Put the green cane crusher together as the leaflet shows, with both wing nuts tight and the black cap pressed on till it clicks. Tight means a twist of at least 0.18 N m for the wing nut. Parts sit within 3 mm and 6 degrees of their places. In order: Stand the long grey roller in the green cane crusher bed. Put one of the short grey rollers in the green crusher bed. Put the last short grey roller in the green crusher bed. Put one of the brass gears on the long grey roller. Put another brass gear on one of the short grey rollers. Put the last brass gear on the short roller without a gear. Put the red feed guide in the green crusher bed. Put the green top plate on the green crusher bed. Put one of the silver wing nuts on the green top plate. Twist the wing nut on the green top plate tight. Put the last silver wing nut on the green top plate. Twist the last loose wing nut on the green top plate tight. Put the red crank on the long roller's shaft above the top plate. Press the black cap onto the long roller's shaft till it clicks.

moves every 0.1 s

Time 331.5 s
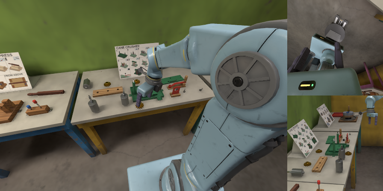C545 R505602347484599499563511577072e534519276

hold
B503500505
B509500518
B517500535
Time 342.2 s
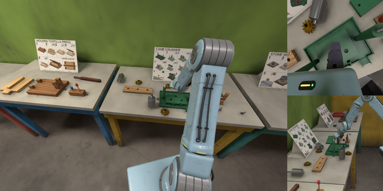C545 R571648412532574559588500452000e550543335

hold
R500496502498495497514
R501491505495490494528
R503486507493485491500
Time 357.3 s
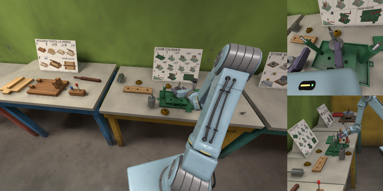C545 R566634405480529594598503520071e567544329

R472473489483506500500
R475483489479507500500e451469466
R477490489477508500500e453477472
R479496490476508500500e464484477
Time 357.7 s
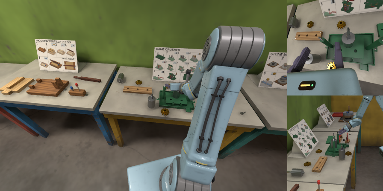C545 R555626400489555583599508508071e546530315

R481501489477510500500e474490482
R475502487480515499500
R472502486484516498500
R479503490491511498500
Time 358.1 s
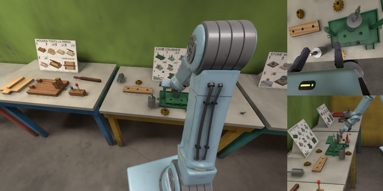C545 R544626394504577564599507487071e534526308

R488503495497507498500
R491503496500505499500
R491502497501505499500
R492501497501505498500
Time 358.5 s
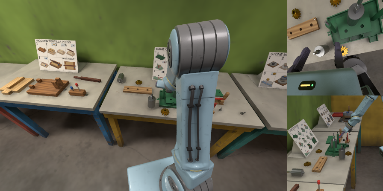C545 R539627392511578562597504477071e522527308

R491502497501505498500
R492502497501505499500
R492502497501505499500
R490505496501505498500
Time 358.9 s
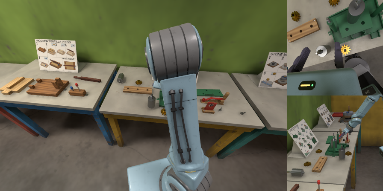C545 R536628391517577562595503470071e511529307

R481516494502506498500
R474528491502507498500
R473531490501506498500
R479528491501505498500
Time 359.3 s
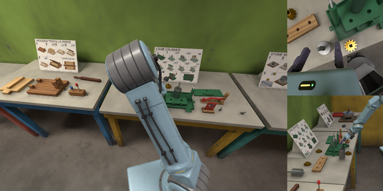C545 R526638388525575561592501461071e490538308

R486521493
R489515496500502499500
R495507498
hold
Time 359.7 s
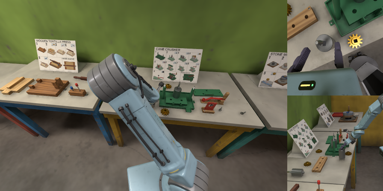C545 R521645386528574561591500458071e480545309

hold
hold
hold
R500507503
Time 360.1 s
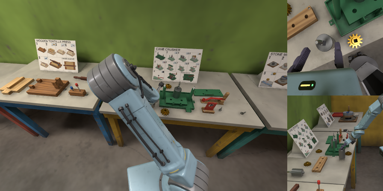C545 R521645386528574561591500458071e480545309

R500515506500501500500
R502521508500502500500
R503522509500502500500
R503520509500502500500
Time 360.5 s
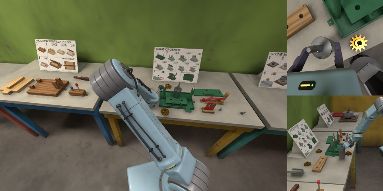C545 R522654389530574560589500455071e477552316

R500515506500501500495
R498510504
R497507504
R498504503
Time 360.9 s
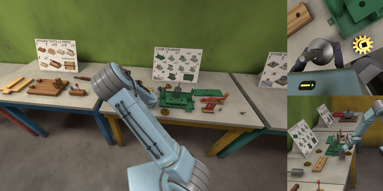C545 R521658391530574560589500455066e475557320

hold
hold
R499500500500500500460
R499500500500500500460
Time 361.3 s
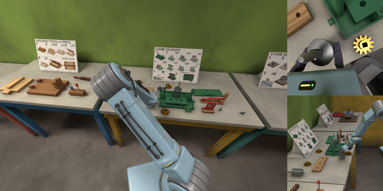C545 R521658392530574560589500455066e474557320

R500500500500500500460
hold
hold
R500500500500500500460
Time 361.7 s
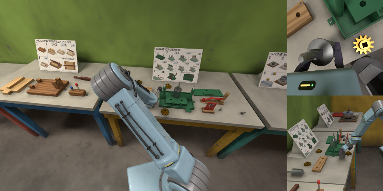C545 R521658392530574560589500455056e474557320

R500500500500500500460
R500500500500500500490
R500500500500500500490
R500500500500500500490
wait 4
R500490500
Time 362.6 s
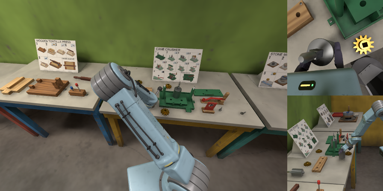C545 R521658392530574560589500455055e475557320

R501480500
R505471498
R511465496500498501500
R524466491500495501500
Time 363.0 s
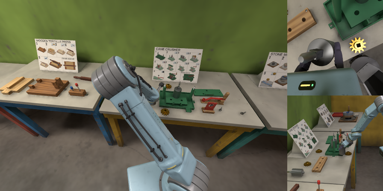C545 R524647391530574560590499456055e481547314

R538473487501493501500
R547481490501487500500
R549487496500482500500e558480513
R548493503500480501500e550491520
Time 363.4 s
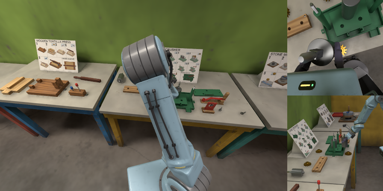C545 R542639387518574565597499474055e502536315

R544497508500479501500e542502526
R543500514500479500500e534511533
R543502520500481500500e535516536
R543506525500485501500
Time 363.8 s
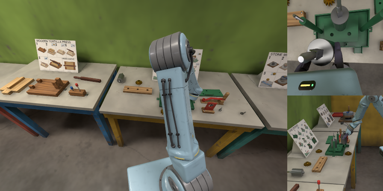C545 R562639392497574567600499505055e519539328

R543508528500489501500
R537509527500493500500
R529511521500495500500
R519513513
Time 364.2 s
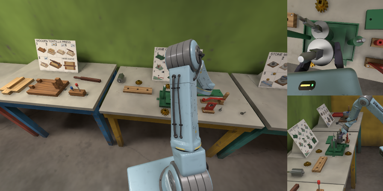C545 R578644403489575565598499518055e533548341

R508514506501499501500
R502510502
R500504500
hold
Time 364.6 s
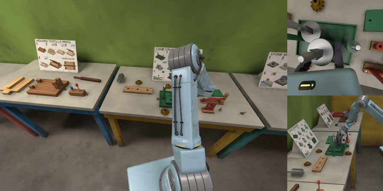C545 R580648405488574566598500519055e535553345

hold
hold
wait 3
R500500499500500501500
R500503499
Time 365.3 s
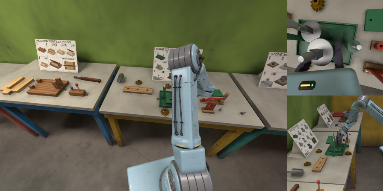C545 R580649405488574566598500519055e535553346

R499505500499500502500
R499504500
R499503499
R499504499
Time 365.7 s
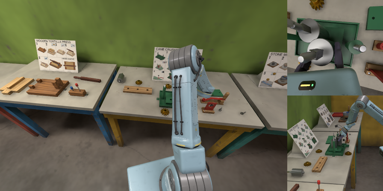C545 R580651405487574565598501518055e536554347

R499504500
R499504500
R499504499
R500505499
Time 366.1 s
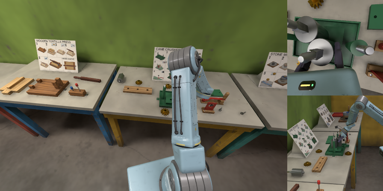C545 R580654405487574565598501518055e536556348

R500505499
R499503499
R499503499
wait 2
R500499500
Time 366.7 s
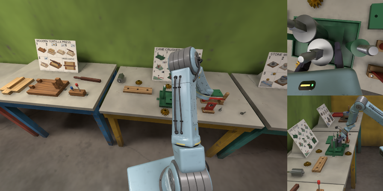C545 R580655405487574566598501518055e536557349

hold
hold
hold
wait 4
R500500500500500500515
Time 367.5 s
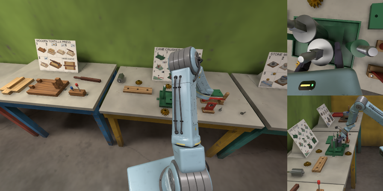C545 R580655405487574565598501519055e536556349

R500500500500500500510
hold
hold
hold
hold
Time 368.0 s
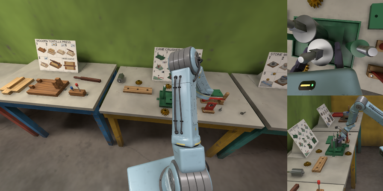C545 R580655405487574565598501519066e536556349

R504494497
R507488492
R507479480500500500505
R503475468500500500506
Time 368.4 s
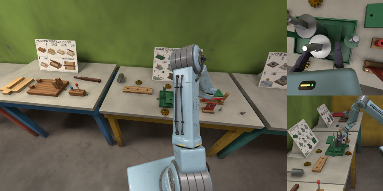C545 R582650401487575565598501519068e538552345

R495481456
R485492454500502499500
R469497473499506496500
R456499497498509494500
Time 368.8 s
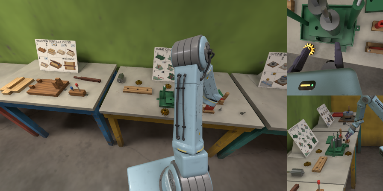C545 R575644385491575566599499514072e532542334

R448501513498509494500e444497486
R448502518498510494500
R449501521499510493500
R450500521499510493500
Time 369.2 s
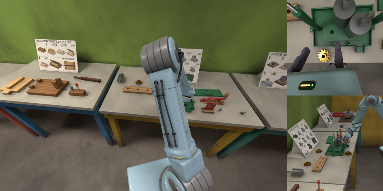C545 R553644392508576564599489500072e508542328

R450500520499510493500
R450501519499510494500
R450500519499509494500
R451500521500508495500
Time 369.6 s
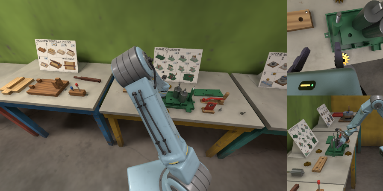C545 R531645401525576560597480485072e489547322

R451500523503505498500
R451500525506501502500
R451500527509497505500
R449499529510496506500
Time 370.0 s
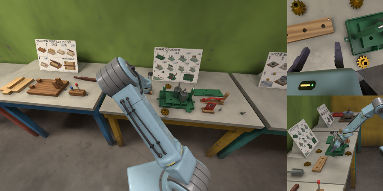C545 R509645412525571565597483481072e478554321

R449498529510496505500
R449497529511496505500
R450497528511496506500
R452498527510496506500
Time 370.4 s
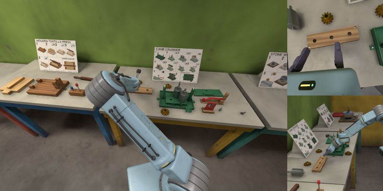C545 R487644425516562577599494484072e467565320

R452498528510496505500
R452500529510496505500
R455505533509496505500
R461511537508497504500
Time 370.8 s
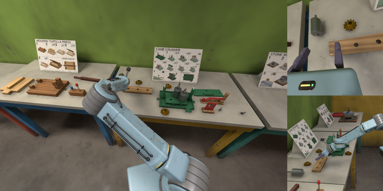C545 R466644438507552585599504489072e459580323

R468518542506498503500
R473522544
R482522542
R488520536501499500500
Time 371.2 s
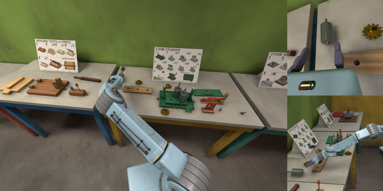C545 R454653456505547588599507491072e463597337

R494516527
R499511517
R502505509
hold
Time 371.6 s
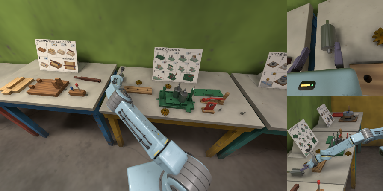C545 R452658464504547588599507492072e469606345

hold
hold
hold
R502508505499500500500
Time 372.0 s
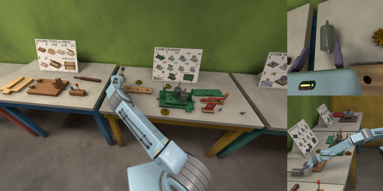C545 R452658465504547588599507492072e470606345

R504517511497500501500
R504522514497500501500
R503520513497500500494
R499517509
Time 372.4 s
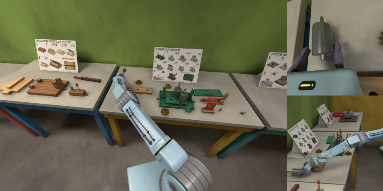C545 R454667470504551586599507491067e478615353

R498510506
R497504502
hold
hold
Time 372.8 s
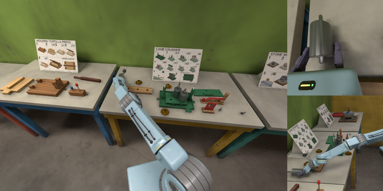C545 R453669471504551586599507491066e480621355

R500500500500499500460
R500500500500500500460
R500500500500500500460
R501501500500500500460
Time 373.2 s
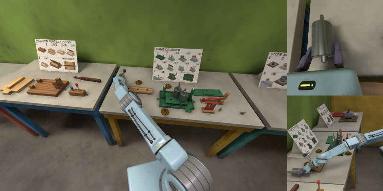C545 R453669471503551586599507492056e480620355

R500501500500500500490
R500501500500500500490
R500501500500500500490
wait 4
R500491500
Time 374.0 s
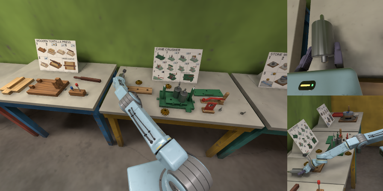C545 R453669471503551586599508492055e480620355

R500481498
R501471491500501500500
R503471482500502501500
R504479472501503501500
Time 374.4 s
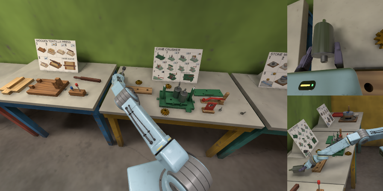C545 R454660467505552585599507490055e476607350

R507488465501504500500
R507494460501505500500
R510497454501508501500
R512498450501511501500
